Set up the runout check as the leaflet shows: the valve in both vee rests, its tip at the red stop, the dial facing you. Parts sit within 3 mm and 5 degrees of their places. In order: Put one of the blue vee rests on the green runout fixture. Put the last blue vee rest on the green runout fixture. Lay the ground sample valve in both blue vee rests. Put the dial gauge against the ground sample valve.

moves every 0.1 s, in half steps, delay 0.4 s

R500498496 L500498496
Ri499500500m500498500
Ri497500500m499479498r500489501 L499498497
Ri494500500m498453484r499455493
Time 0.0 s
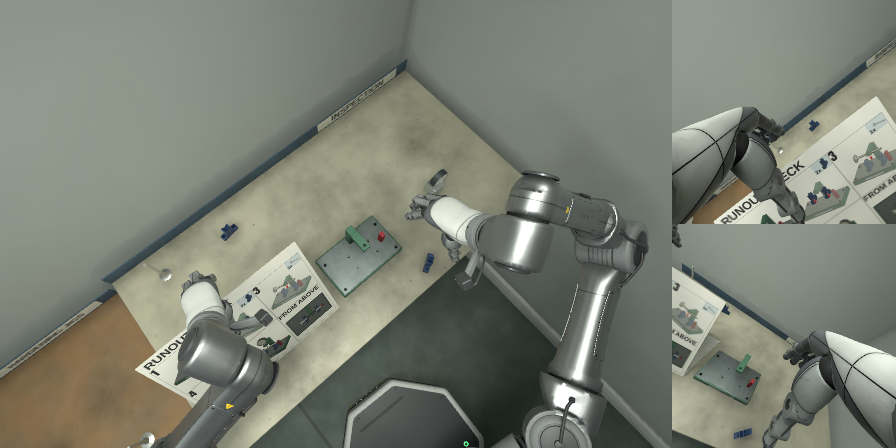C571 R547691309497600498444500583104t509490633i525612635m507613635r489613631e631687303 L441701277500600498560498420104t509510633i525388635m507387635r489387631e419697190

Ri493500499m500441458r499437468
Rm501458454r500446443
Rm502482467r501475449
Rm501496487r501494476
Rm500499493r501499493
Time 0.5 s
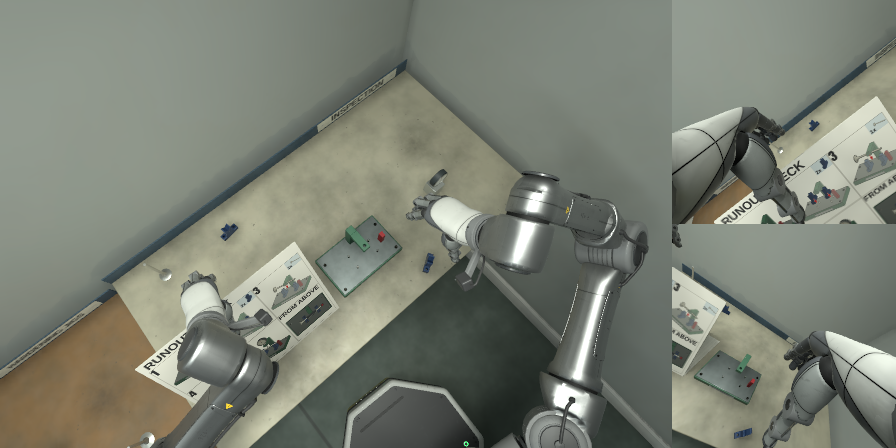C571 R547691309497600498444500583088t509490633i520612635m505577627r488583630e631687303 L441701277500600498560498420104t509510633i525388635m507387635r489387631e419697190

Rm500500495r501500497
R501504498500502500500t501505501i500492502
R504518500500508500500t501508501i499488502r500501498e514494494
R509536500500516500500t502510500i500486501e526492488
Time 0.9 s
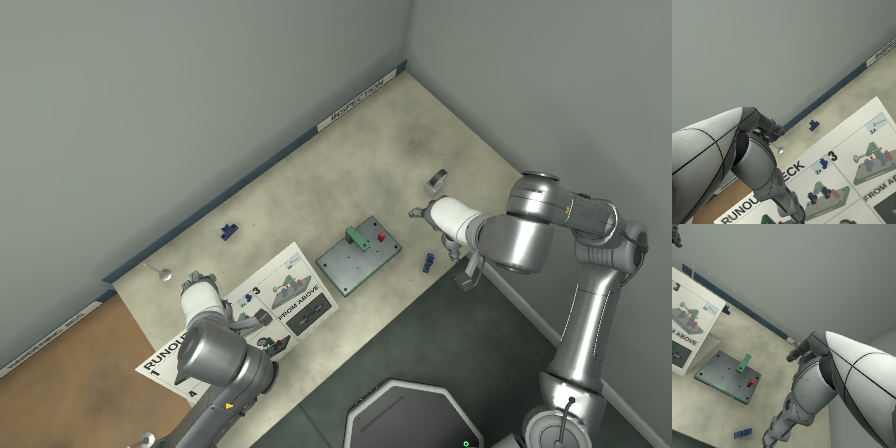C571 R547691309497600498444500583073t509490633i517612634m507547585r489543575e631687303 L441701277500600498560498420104t509510633i525388635m507387635r489387631e419697190

R515556501502524501500t502510500i500488500
R519570502500530500500t502510500i500490500
R520576505500532500500t502510500i500490500
R520578505500534500500t502511500i500496500
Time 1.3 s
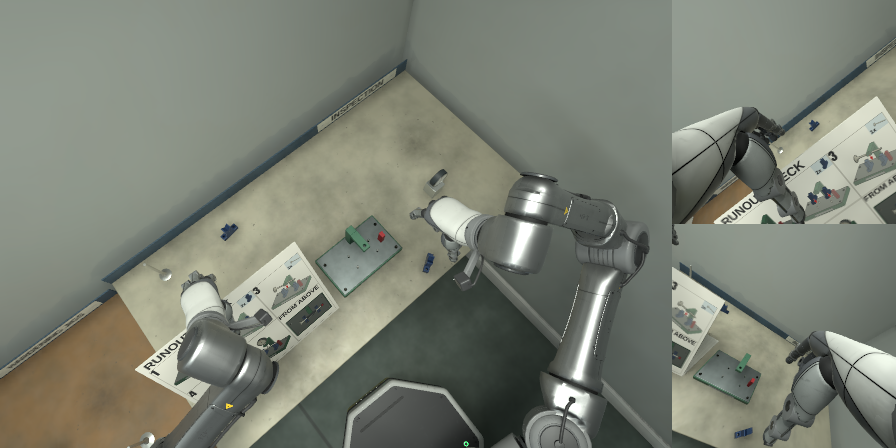C571 R548695309497600498449500586060t510498634i516600636m507547581r489543571e634686302 L441701277500600498560498420104t509510633i525388635m507387635r489387631e419697190

R521576503500534500500t501504500i500496500
R521574503501532498500t501504500i500498500
R520574505501532498500t500501500e504512500
R517574506500532500500t501513499i501488499m500500497r500500498e503506499
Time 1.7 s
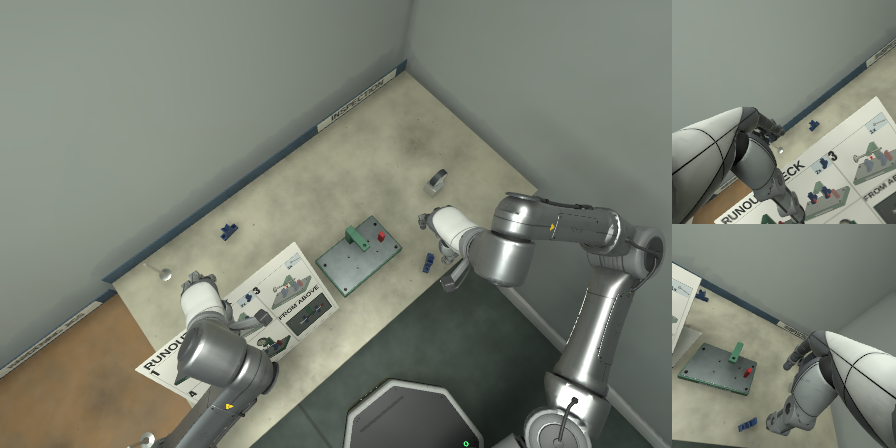C571 R551709310497600499467500594043t512509634i517589636m507547581r489543571e640690300 L441701277500600498560498420104t509510633i525388635m507387635r489387631e419697190

R518574504500532500500t500499500i500499500m500500499r500500501
R520576505500532500500t500499500i500499500r500500501
R520576505500532500500t499496500i499506500r500500501
R518576504501534498500m500500501e486518511
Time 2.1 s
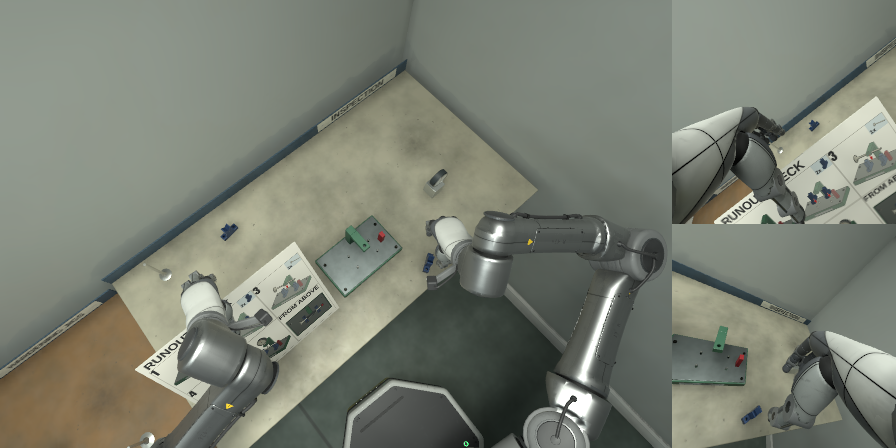C571 R555727312497600500494500600034t513516634i517584636m507547580r489543571e642692299 L441701277500600498560498420104t509510633i525388635m507387635r489387631e419697190

R516574503501532498500
R513566504501530498500
R512552503500524500500e487520509
R509534500500516500500
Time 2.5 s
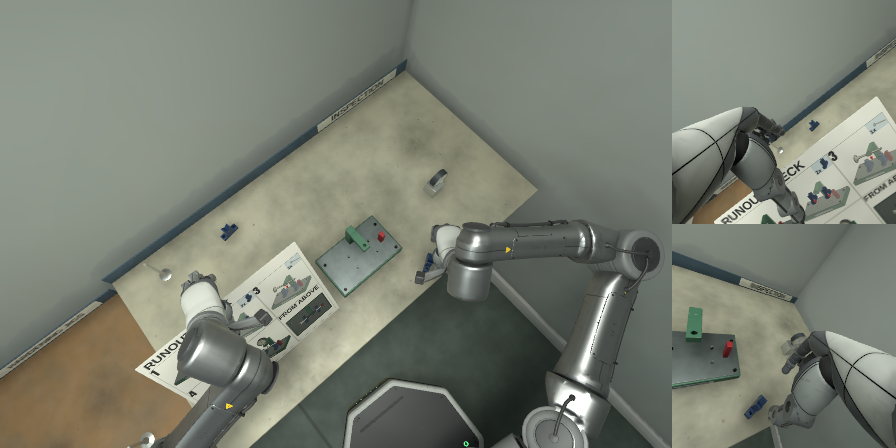C571 R559744313496600500518501598035t513515634i516585635m507547580r489543571e641697301 L441701277500600498560498420104t509510633i525388635m507387635r489387631e419697190

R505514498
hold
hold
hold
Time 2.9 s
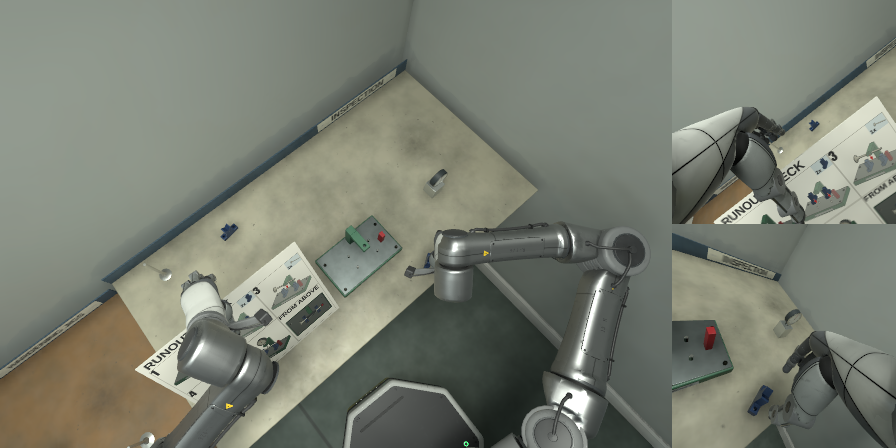C571 R561756314497600501535500594035t513516634i516586635m507547580r489543571e639701302 L441701277500600498560498420104t509510633i525388635m507387635r489387631e419697190

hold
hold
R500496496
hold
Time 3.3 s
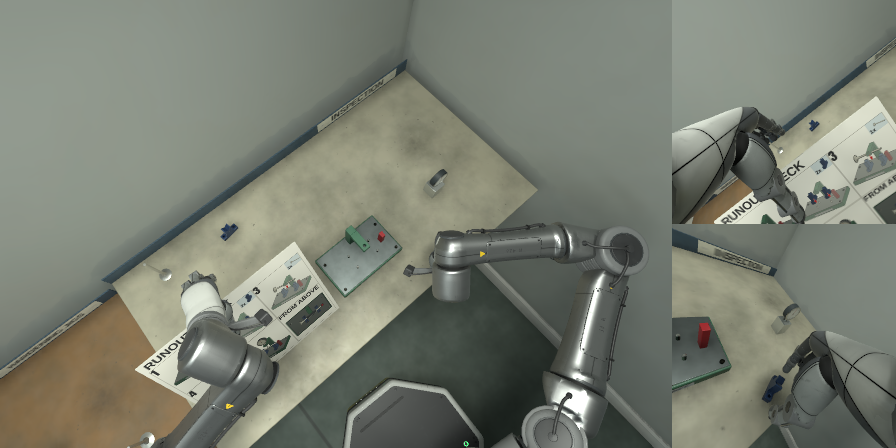C571 R561757314497600501536500593035t513516634i516586635m507547580r489543571e639701302 L441701277500600498560498420104t509510633i525388635m507387635r489387631e419697190

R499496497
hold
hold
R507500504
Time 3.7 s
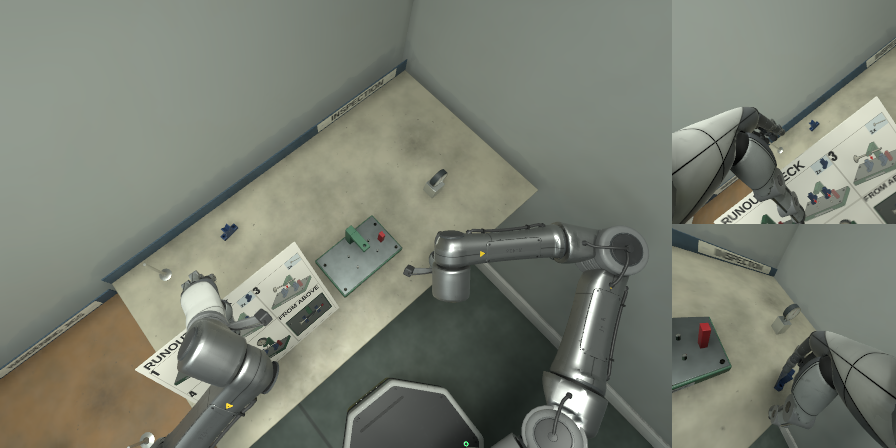C571 R561756314497600501535500594035t513516634i516586635m507547580r489543571e639701302 L441701277500600498560498420104t509510633i525388635m507387635r489387631e419697190

R514500511500502500500
R523500522502504501500
R529502527502506501500
R532504531500506500500
R532504531500506500500
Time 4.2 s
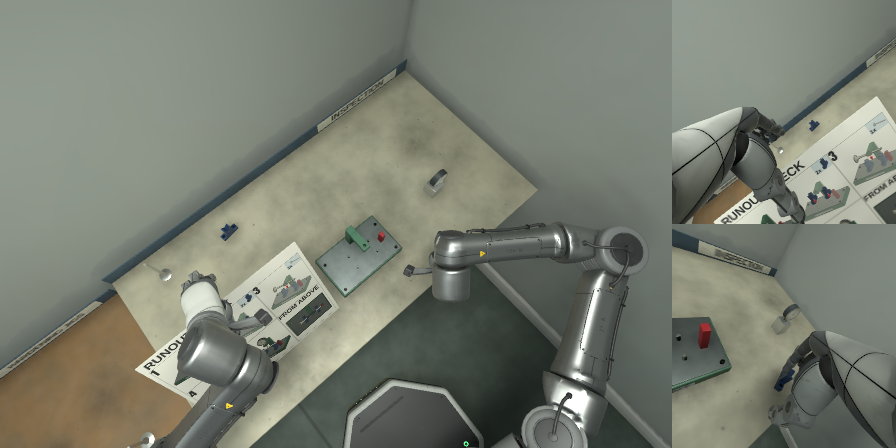C571 R562756315497600501535500593035t513516634i516586635m507547580r489543571e640700302 L441701277500600498560498420104t509510633i525388635m507387635r489387631e419697190

R532504531
R530508526501504498500
R523520518
R513530511502502501500
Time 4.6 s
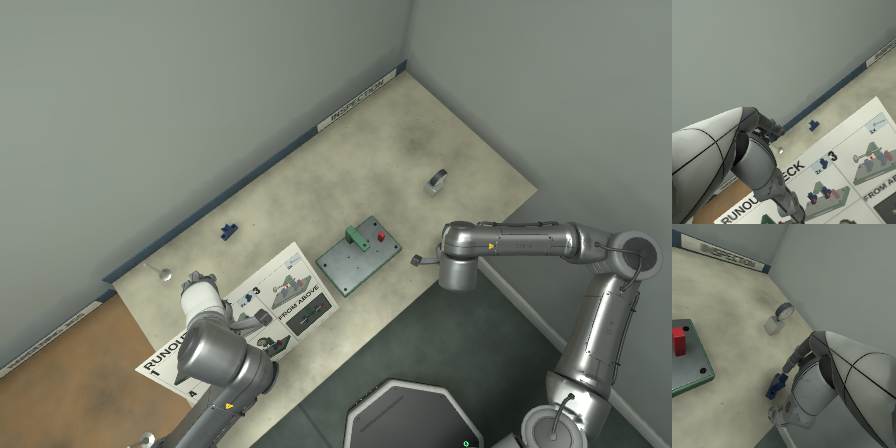C571 R569758323497600501540500592035t513516634i516586635m507547580r489543571e646699298 L441701277500600498560498420104t509510633i525388635m507387635r489387631e419697190

R507530504
R503522499
R501510498
hold
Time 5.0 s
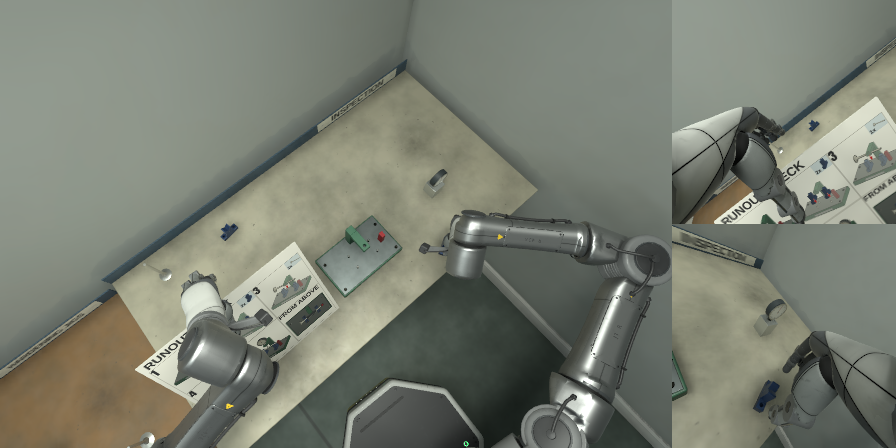C571 R573762327497600501542500591035t513516634i516586635m507547580r489543571e649699296 L441701277500600498560498420104t509510633i525388635m507387635r489387631e419697190

hold
hold
R499502497t500503500i500497500
R499508497t501505500i500495500
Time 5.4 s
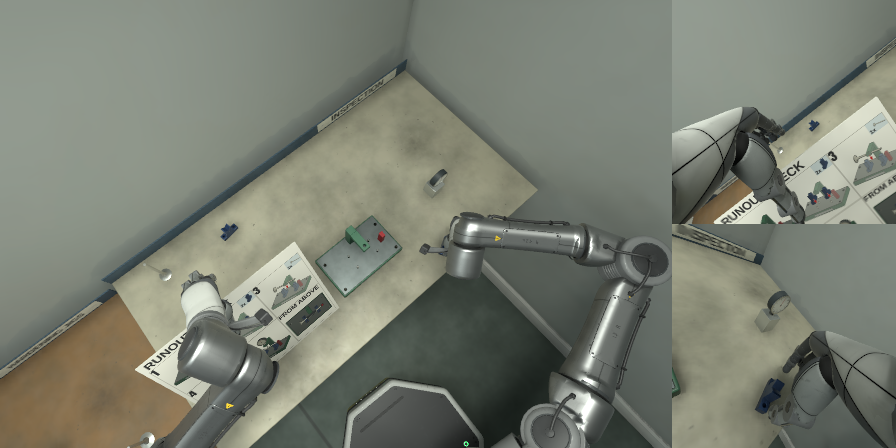C571 R574765328497600502542500591035t513516634i516586635m507547580r489543571e650701296 L441701277500600498560498420104t509510633i525388635m507387635r489387631e419697190

R497514496i500495500
R497516496i500495500e490504506
R499514497t500502500
R499508497t500502500
R500506496t500501500i500497500
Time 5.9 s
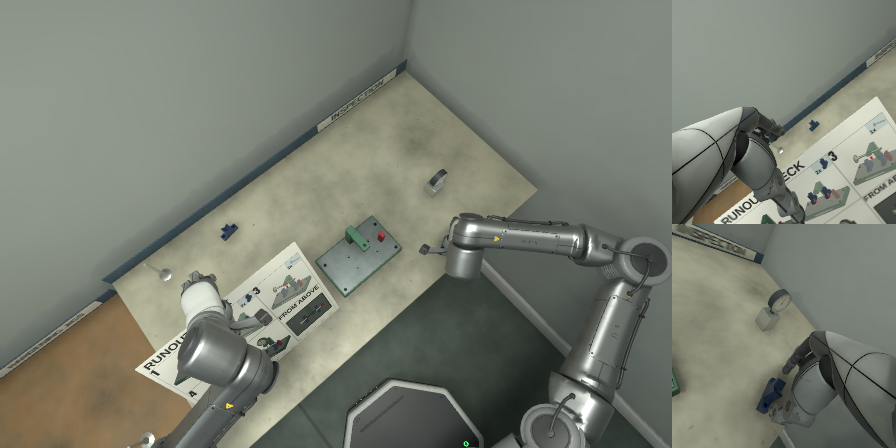C571 R574768328497600501542500591028t514520634i516582635m507547580r489543571e649702297 L441701277500600498560498420104t509510633i525388635m507387635r489387631e419697190

Rt500511499i501488498m500500498r500500498
Rt500501500i500499500m500501500r500501500
Ri500503500m500500501r500500501
Rt499498501i499502501m500500501r500500501
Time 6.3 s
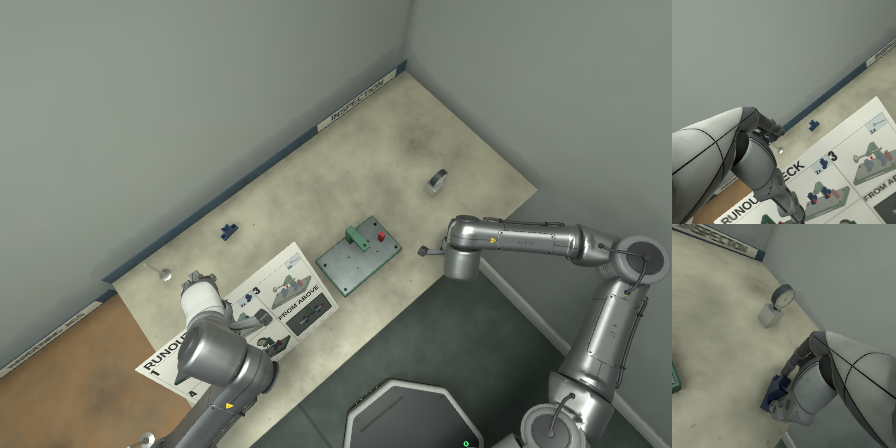C571 R573770327497600502542500591025t514521634i516579635m507547580r489543571e649702297 L441701277500600498560498420104t509510633i525388635m507387635r489387631e419697190

Rt500503500i499497500
Rt501504500
Rt501505500i500495500
Ri500495500
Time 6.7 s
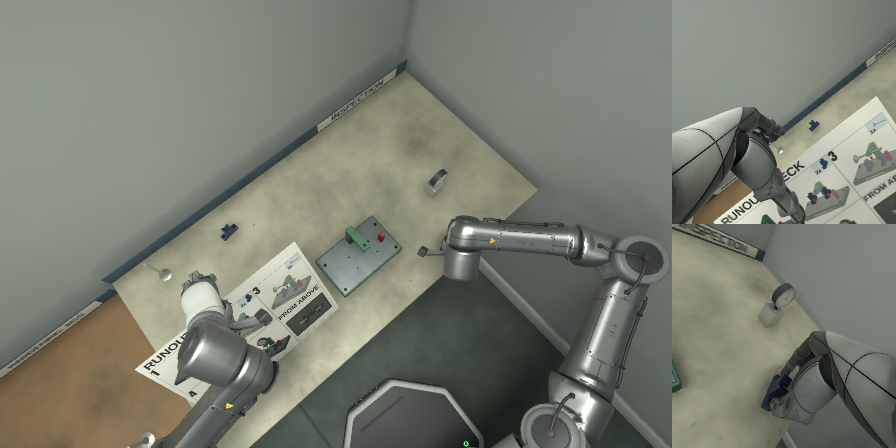C571 R573770327497600502542500591023t514523634i517577635m507547580r489544572e649702297 L441701277500600498560498420104t509510633i525388635m507387635r489387631e419697190

Rt500503500
Rt500503500i500495500
Rt501504500i501495500
Ri500499500
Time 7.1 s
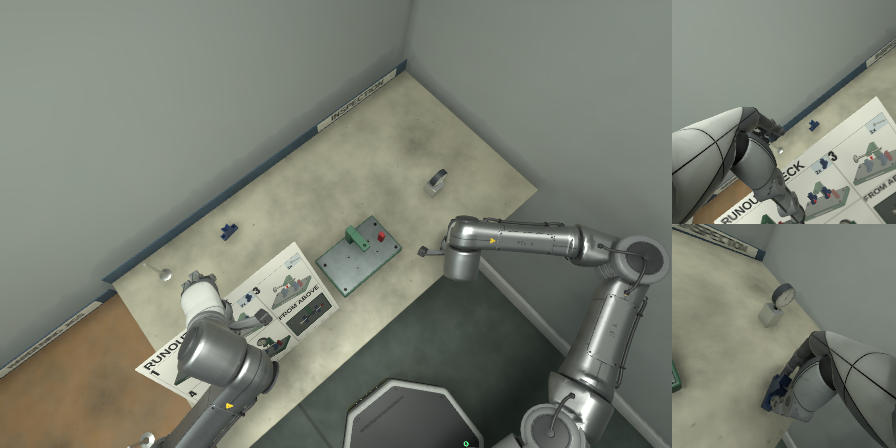C571 R573770327497600502542500591014t515529634i516572635m507547580r489544571e649702297 L441701277500600498560498420104t509510633i525388635m507387635r489387631e419697190

Rt500499500i500498499
Rt501515495i502482494m500500499r500500498
Rt503531488i506467486m500500496r500500497
Rt505542480i508459478r500500497
Rt505541480m500500497r500500497
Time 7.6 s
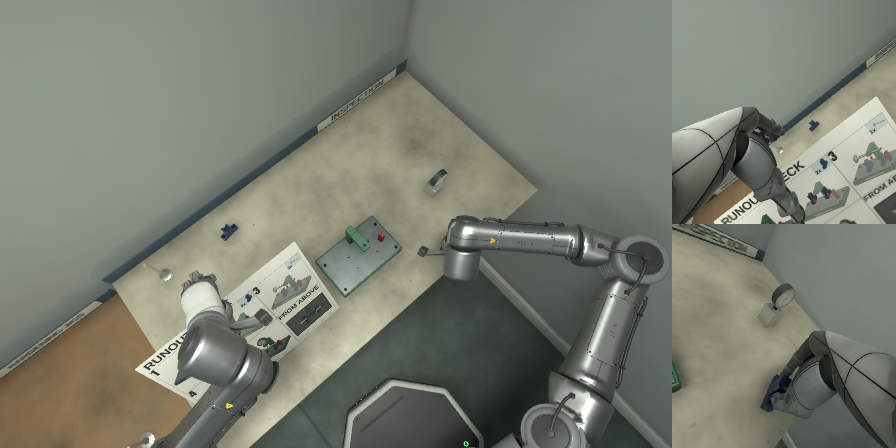C571 R574770327497600502542500591011t515531634i516569636m507547580r489544571e649702297 L441701277500600498560498420104t509510633i525388635m507387635r489387631e419697190

Rt505542479i508461478m500500497r500500497
Rt505541480m500500497r500500497
Rt505541480i508460478m500500497r500501497
R501494498t505541480m500500497r500501497
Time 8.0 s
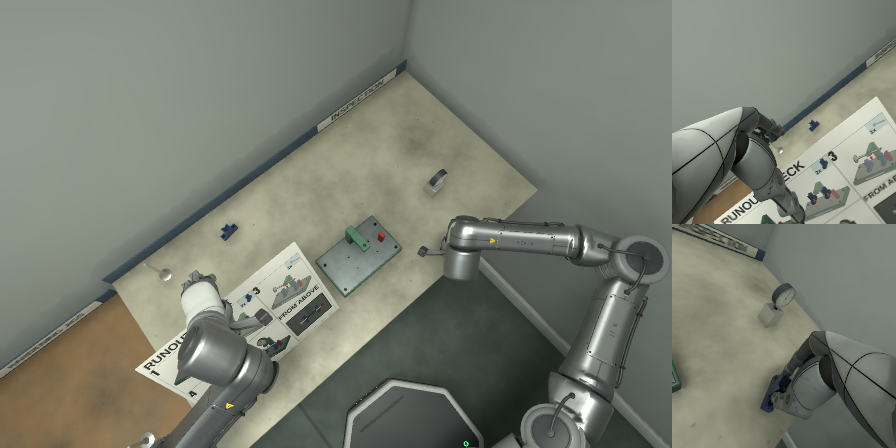C571 R574770327497600502542500591007t516533634i517566635m507547576r489544567e649702297 L441701277500600498560498420104t509510633i525388635m507387635r489387631e419697190

R501484498t505541480m500500497r500501497
R499470497t505541480m500500497r500501497
R498454495500498500500t505541480m500500497
R494446495500494500500t505541480m500501497r500501498 L500498496
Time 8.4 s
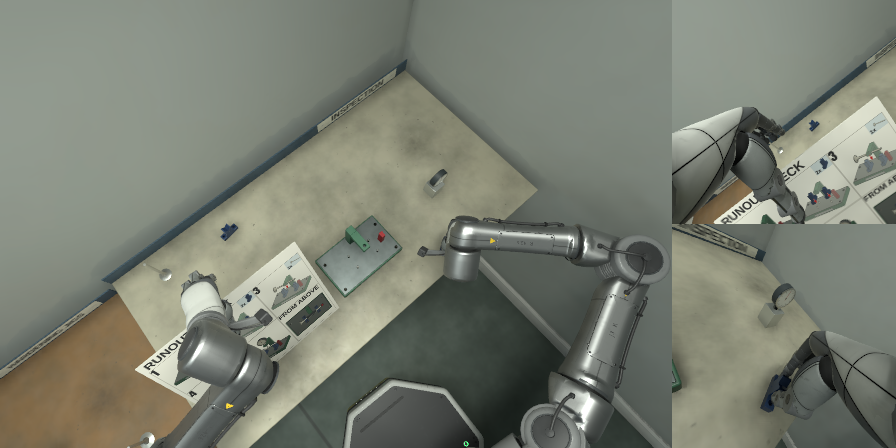C571 R574770327497600502542500591007t516533634i517566635m507547573r489544564e649702297 L441701277500600498560498420104t509510633i525388635m507387635r489387631e419697190

R484452492500488500500t505541480r500501499
R474468490500480500500t505541480m500501499
R465482485500474500500t505541480
R459488484500470500500t505541480
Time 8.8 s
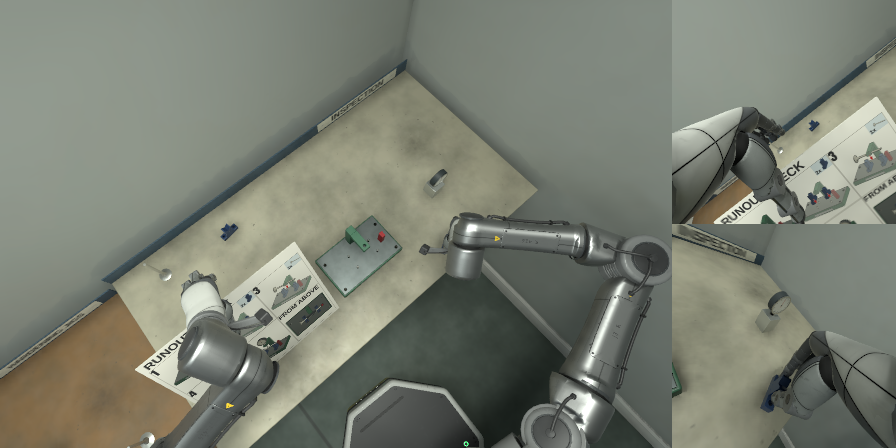C571 R573761327497600502539500592008t516533634i517566635m507548568r489546561e650698296 L441701277500600498560498420104t509510633i525388635m507387635r489387631e419697190

R457492483500468500500t505541480
R455492483500466500500t505541480
R455492483500466500500t505541480
R457492483500466500500t505541480
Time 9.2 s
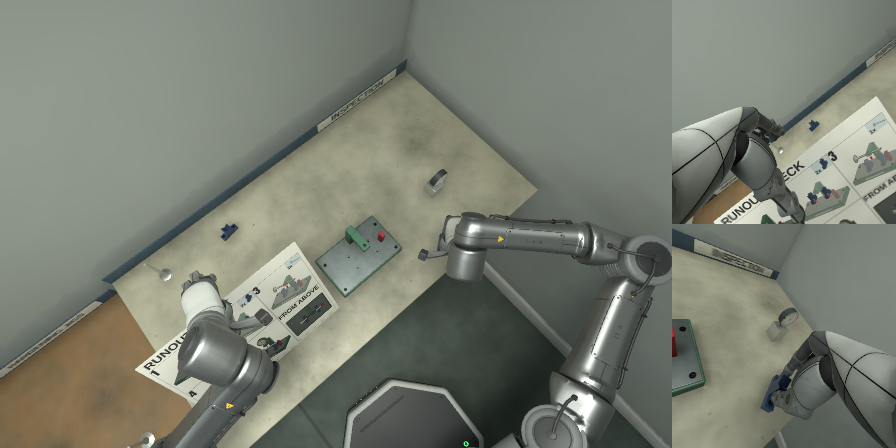C571 R567758325497600501523500597008t516533634i517566635m507548568r489546560e648697297 L441701277500600498560498420104t509510633i525388635m507387635r489387631e419697190

R457494483501468503500t505541480
R457494483501468503500t505541480
R457494483500466500500t505541480
R456494485500466500500t505541480
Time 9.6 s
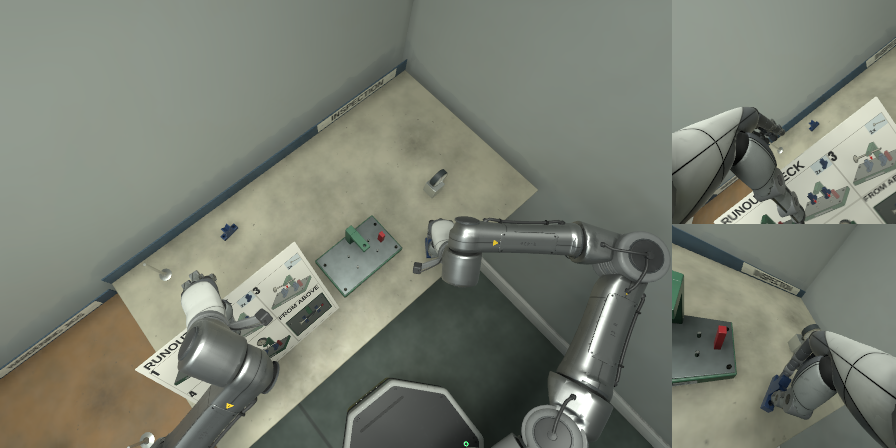C571 R558757322498600500499500600008t516533634i517566635m507548568r489546560e645698299 L441701277500600498560498420104t509510633i525388635m507387635r489387631e419697190

R456496485499468502500t505541480
R454496484499468502500t505541480
R457494483499468502500t505541480
R457492483501468503500t505541480
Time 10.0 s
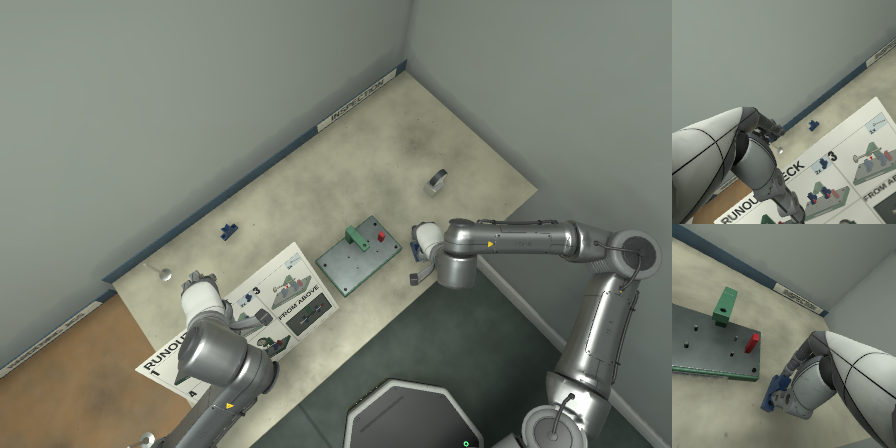C571 R548756319498600499472500596008t516533634i517566635m507548568r489546560e642700300 L441701277500600498560498420104t509510633i525388635m507387635r489387631e419697190

R457492488502468501500t505541480
R456492494500472500500t505541480
R456498508499480502500t505541480
R456502523499488502500t505541480
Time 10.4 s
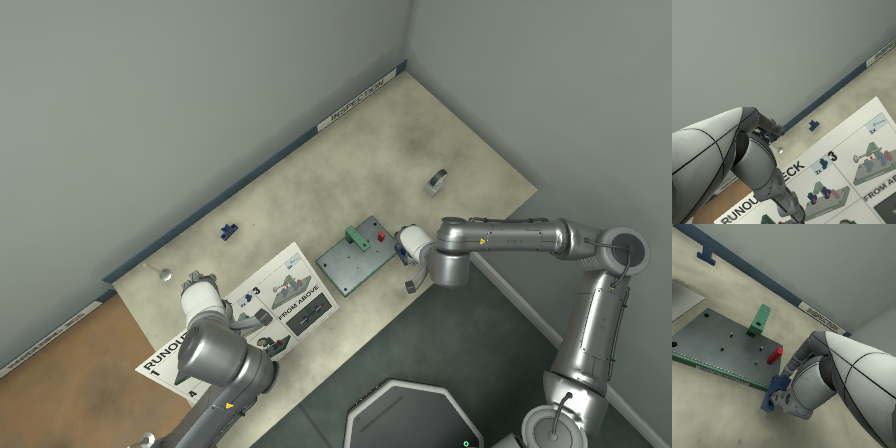C571 R540756317497600498453500588008t516533634i517566635m507548568r489546560e639701302 L441701277500600498560498420104t509510633i525388635m507387635r489387631e419697190

R457504534t505541479
R457504542t505541479
R465504534502500501500t505541480
R477500524t505541480
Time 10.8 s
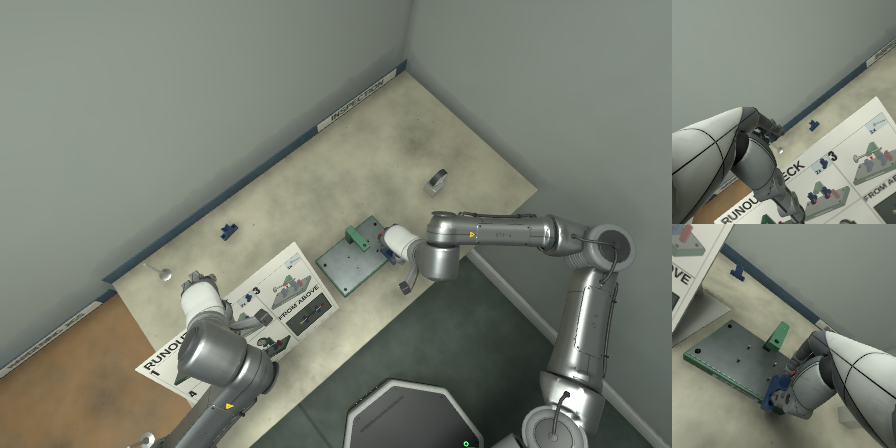C571 R530756320498600497439501579008t516533634i517566635m507548568r489546560e633704305 L441701277500600498560498420104t509510633i525388635m507387635r489387631e419697190

R488498510t505540480
Rt505541480
Rt505541480
R501496498t505541480
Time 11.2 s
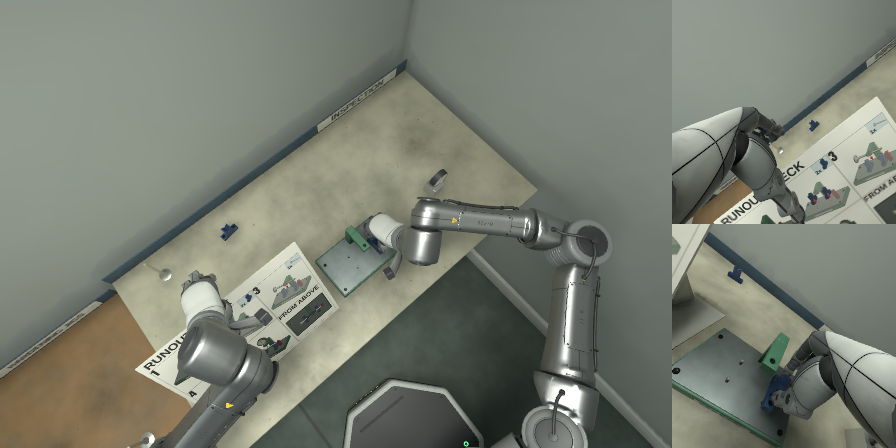C571 R523757328498600497439501579008t516534634i517567635m507548568r489546560e625707308 L441701277500600498560498420104t509510633i525388635m507387635r489387631e419697190

Rt505541480
Rt505541480
Rt505541480
R501500498t505541480
R501502498t505541480
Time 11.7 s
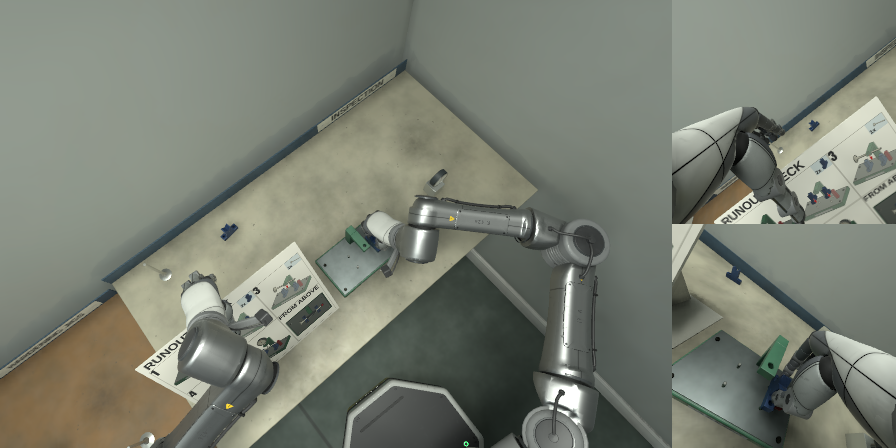C571 R523758328497600498439500579008t516534634i517567635m507548568r489546560e625707308 L441701277500600498560498420104t509510633i525388635m507387635r489387631e419697190

R501506498500502500500t505541480
R499508497t505541480
R500508496500502500500t505541480
R502504496t505541480
Rt505541480
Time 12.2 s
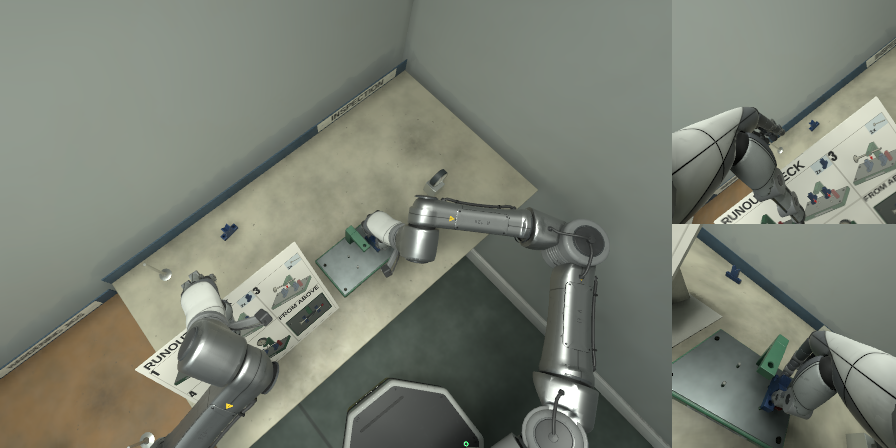C571 R523759328497600498439500580008t516534634i517567635m507548568r489546560e625708308 L441701277500600498560498420104t509510633i525388635m507387635r489387631e419697190

R501498498t505541480
Rt505541480
Rt505541480
Rt505541480
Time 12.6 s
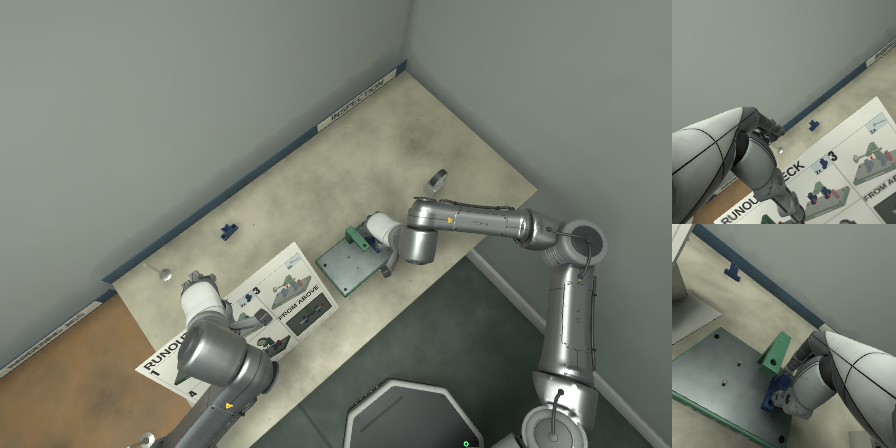C571 R523760328497600498440500580008t516534634i517567635m507548568r489546560e625708308 L441701277500600498560498420104t509510633i525388635m507387635r489387631e419697190

Rt505541480
Rt505541480
R499500497t505541480
R499502497t505541480
R499504497t505541480
R499504497t505541480
R499508497t505541480
R501508498t505541480
R501506498t505541480
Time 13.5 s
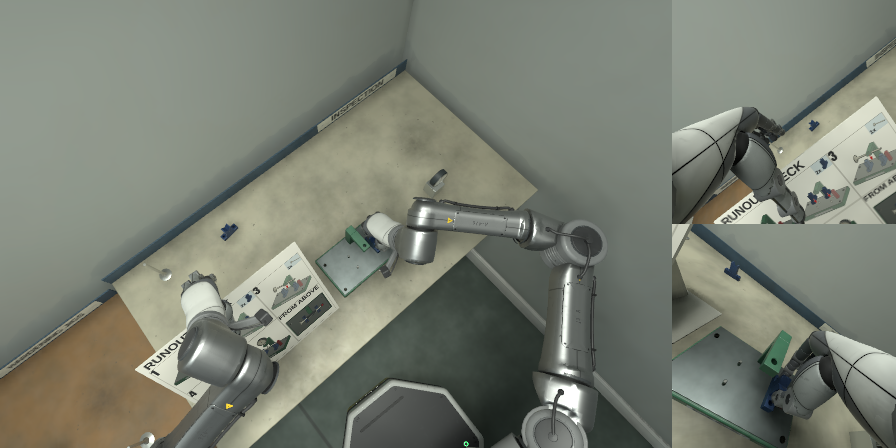C571 R523761328497600498440500580008t516534634i517567635m507548568r489546560e625709308 L441701277500600498560498420104t509510633i525388635m507387635r489387631e419697190

R499504497t505541480
R499502497t505541480
R499502497t505541479
Rt505541480
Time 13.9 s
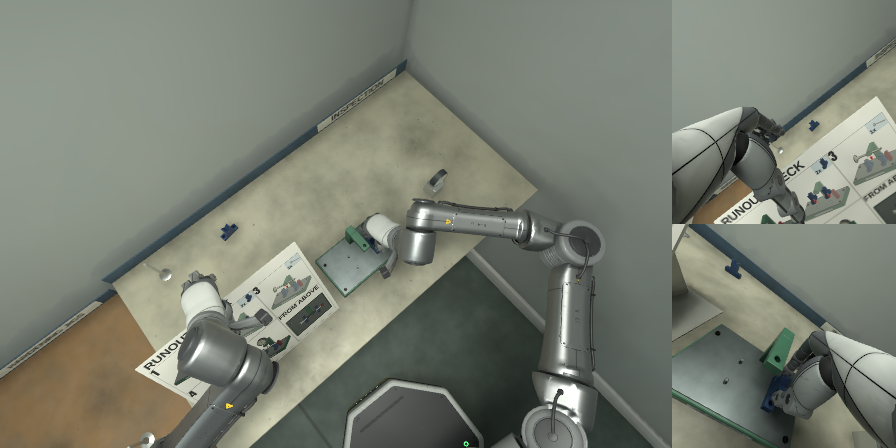C571 R523763328497600498440500580008t516534634i517567635m507548568r489546560e625710308 L441701277500600498560498420104t509510633i525388635m507387635r489387631e419697190

Rt505541479
Rt505541479
Rt505541479
Rt505541479
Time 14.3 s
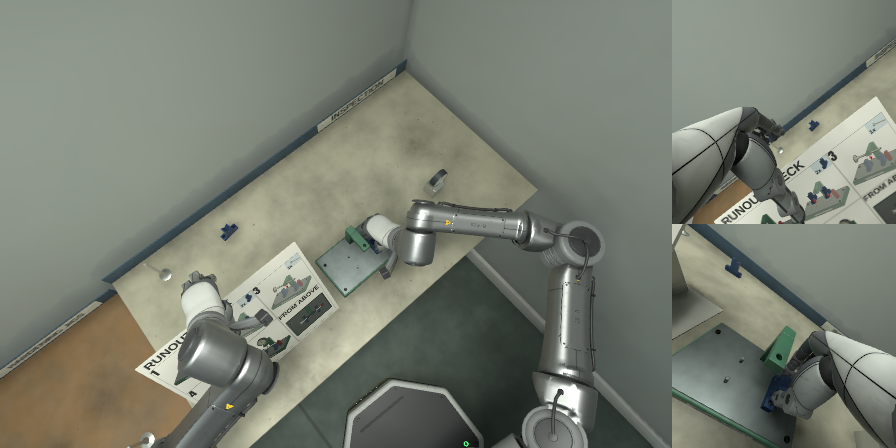C571 R523764328497600498440500580008t516533634i517566635m507548568r489546560e625710308 L441701277500600498560498420104t509510633i525388635m507387635r489387631e419697190

Rt505541479
Rt505541479
R499502497t505541479
R499504497t505541479
R500504496t505541479
R500506496t505541480
Rt505541480
Rt505541480
Rt505541480
Rt505541480
Rt505541480
Rt505541480
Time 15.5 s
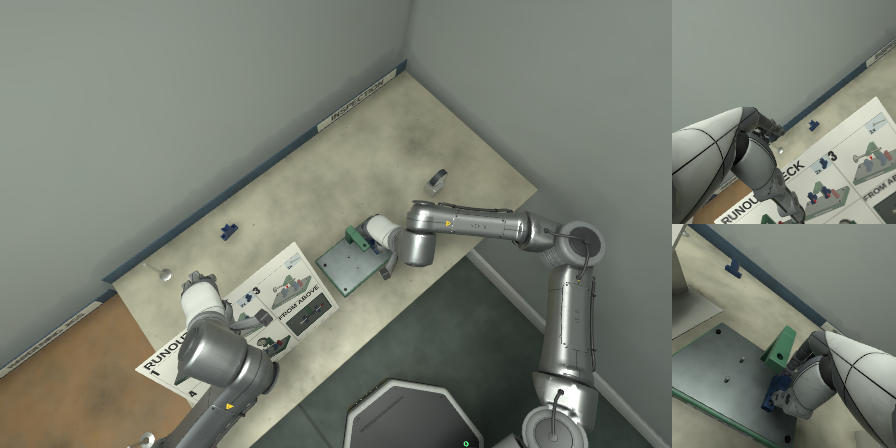C571 R523764328497600498440500580009t516533634i517567635m507548568r489546560e625710308 L441701277500600498560498420104t509510633i525388635m507387635r489387631e419697190

Rt503532487i506468486
Rt501511497i502489497
R500504496t500499500i500501500
R500502496
R500500496
R502496496t500500499i500500499
R502494496t500498500i500502500
Rt499493500i500506500m500499503r500499503
Rt499491500i500511500m500500505r500498506
Rt499490500i500511500m500500506r500497507
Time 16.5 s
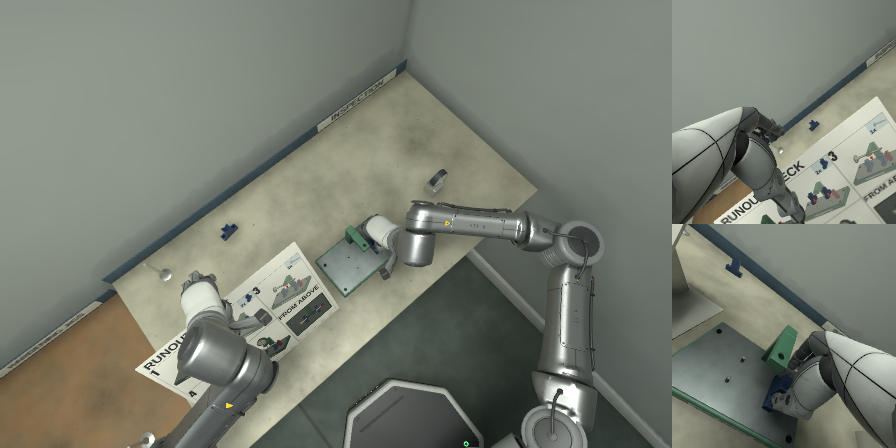C571 R523764327497600498440500580012t515531634i516569635m507548568r489546560e625710308 L441701277500600498560498420104t509510633i525388635m507387635r489387631e419697190

Ri500507500m500500507r500498507
Ri500502500m500500506
Rm500499505r500500503
Rm500499503
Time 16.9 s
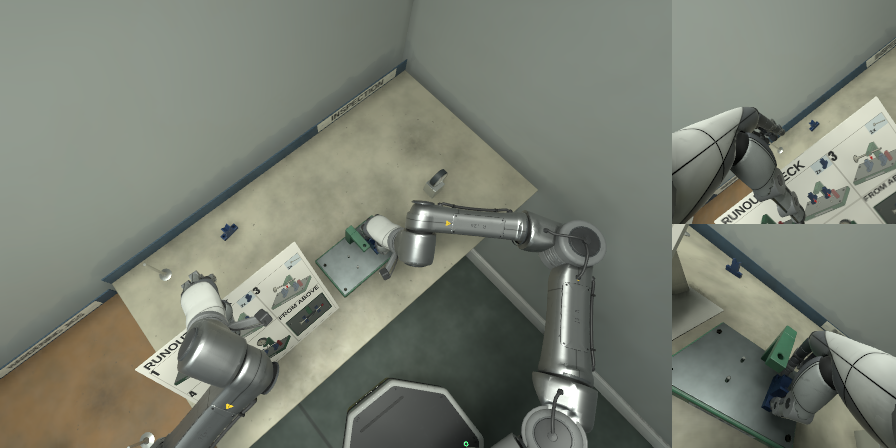C571 R523764327497600498440500580027t514521633i516581635m507548573r489543567e625710308 L441701277500600498560498420104t509510633i525388635m507387635r489387631e419697190

Re495522502 Le501502503
R499496497r500500501e496546500
Re492562498
Re490568497
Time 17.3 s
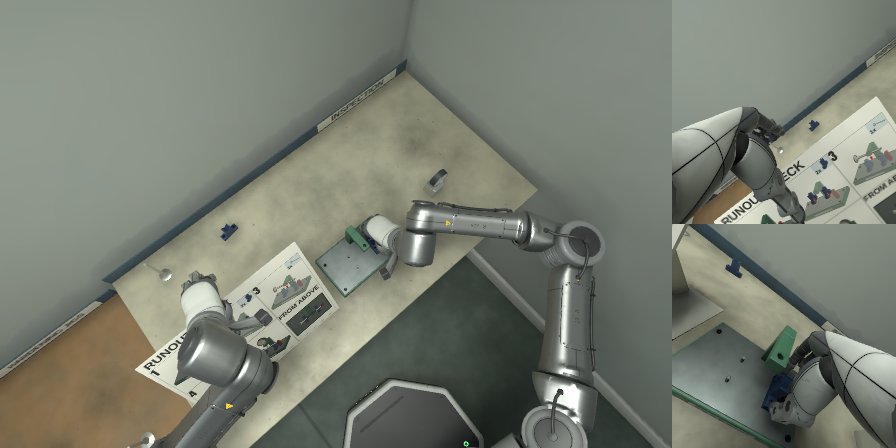C571 R523764327497600498440500580029t513519633i516582635m507547579r489543570e625710308 L441701277500600498560498420104t509510633i525388635m507387635r489387631e419697190

Re489570495
R501494498e487558496
R501480498
R502466496
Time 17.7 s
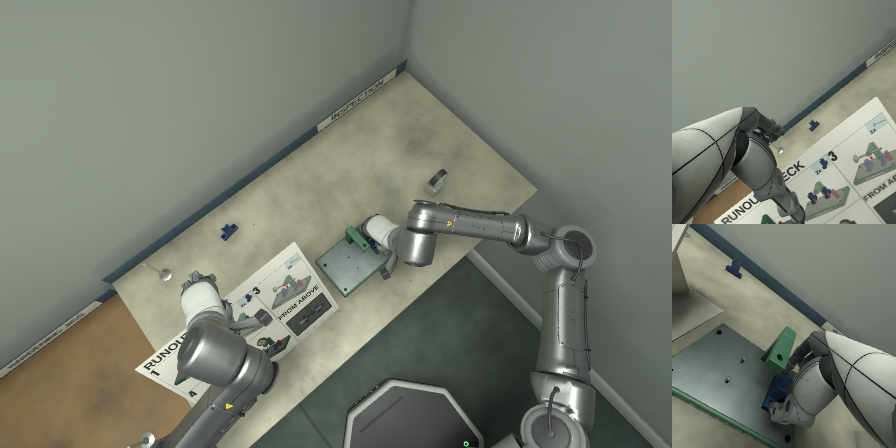C571 R523764327497600497440500580029t513519633i516582635m507547580r489543571e625721307 L441701277500600498560498420104t509510633i525388635m507387635r489387631e419697190

R500444496
R503436495
R510434498500498500500
R523442502500496500500
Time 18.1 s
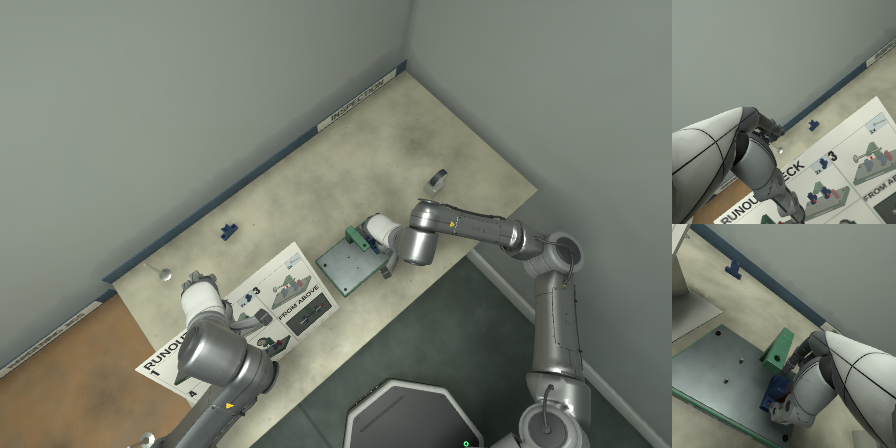C571 R523759327497600498440500580029t513519633i516582635m507547580r489543571e623726307 L441701277500600498560498420104t509510633i525388635m507387635r489387631e419697190

R541458502500492500500
R557474501500490500500e550492484
R566482501500488500500
R570484503500488500500
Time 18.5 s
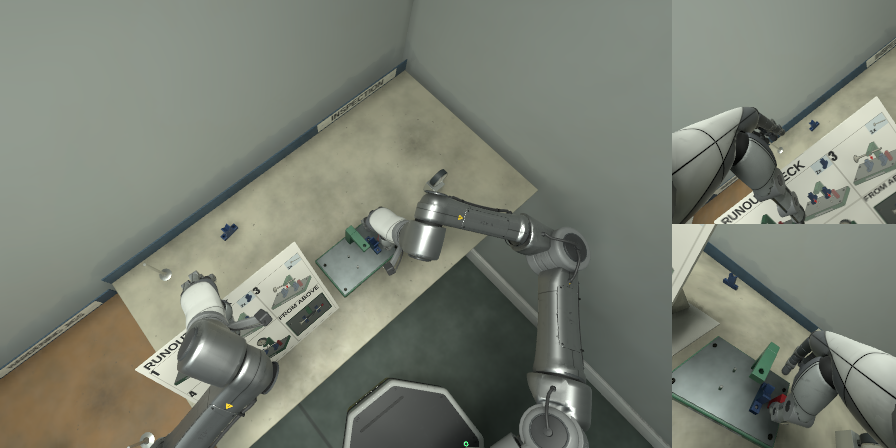C571 R526746328497600498438500579029t513519633i516582635m507547580r489543571e624719307 L441701277501600498560498420104t509510633i525388635m507387635r489387631e419697190

R568486502500488500500
R568484502500488500500
R569484505498488499500
R571482506498488499500
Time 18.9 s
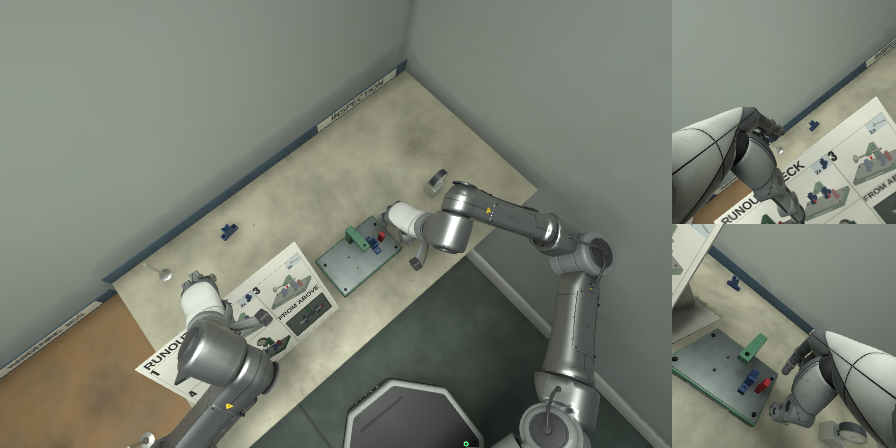C571 R539743329497600498432499574029t513519633i516582635m507547580r489543571e638716303 L441701277500600498560498420104t509510633i525388635m507387635r489387631e419697190

R569484505500488500500
R563486504500490500500
R551488505498492499500
R538492503498494499500
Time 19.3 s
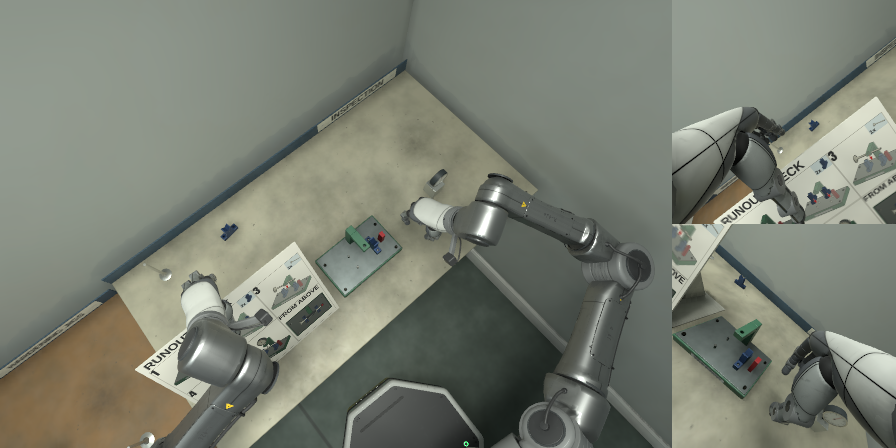C571 R554740330497600498426500567029t513519633i516582635m507547580r489543571e653711295 L441701277501600498560498420104t509510633i525388635m507387635r489387631e419697190

R528492498501496498500e500558500 Le501504503
R524494496501502498500e486604511
R516500499500504500500
Re490526506
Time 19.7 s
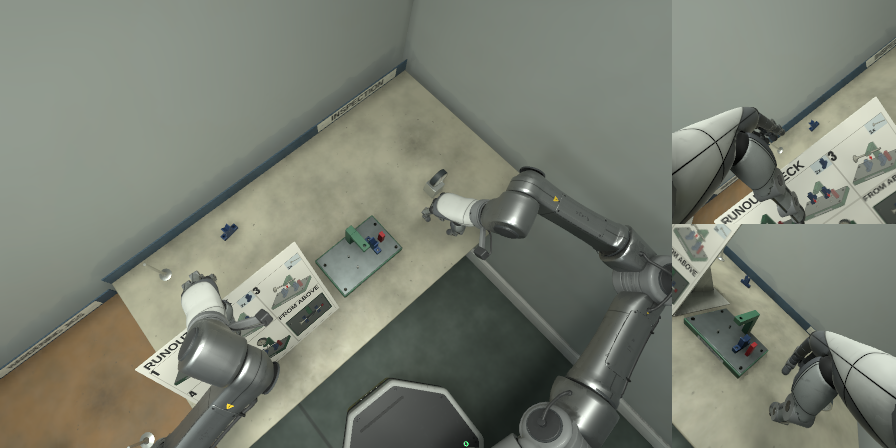C571 R566738332498600498422500562029t513519633i516582635m507547580r489543571e662706288 L441701277501600498560498420104t509510633i525388635m507387635r489387631e419697190

R500496496
hold
hold
hold
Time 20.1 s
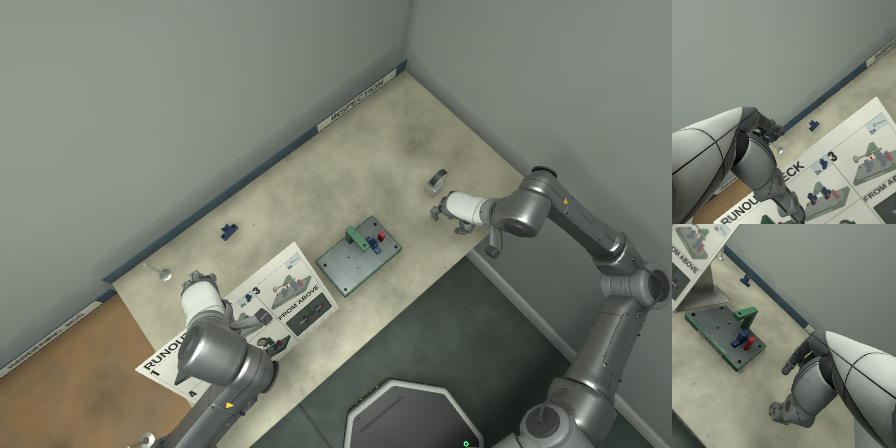C571 R568738332497600498422499563029t513519633i516582635m507547580r489543571e661719289 L441701277500600498560498420104t509510633i525388635m507387635r489387631e419698190

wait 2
R499494497e494500504 L500494496e500496500
R499486497e494492504 L500486496e500488500
R500478496e496482503 L500478496e499480502
R500470496e496474503 L499470497e501474503
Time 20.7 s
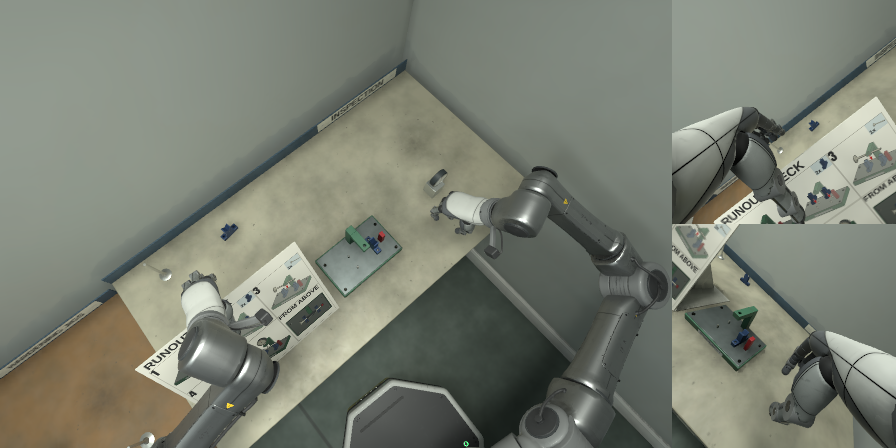C571 R568737332498600498422499563029t513519633i516582635m507547580r489543571e661720289 L441701277500600498560498420104t509510633i525388635m507387635r489387631e419698190

R500462496e496466505 L499462497e501466503
R501454498e493462505 L499456497e503460504
R501446498e493458505 L500448496e503456504
R500452496e494460504 L500452496e503458504
